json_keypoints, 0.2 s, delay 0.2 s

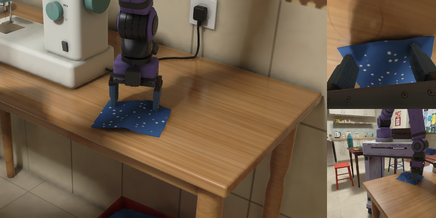R 668 265 24, 0 0 -100, 94 -34 0, 88. Camera 497 -849 607, 19 86 -47, 98 -18 5
{"arm": {"points": [668.2, 264.7, 144.4, 617.2, 283.3, 24.5, 718.8, 246.7, 24.3]}}

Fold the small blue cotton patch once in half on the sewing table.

{"arm": {"points": [668.2, 264.1, 129.5, 625.2, 279.8, 9.6, 710.8, 248.9, 9.4]}}
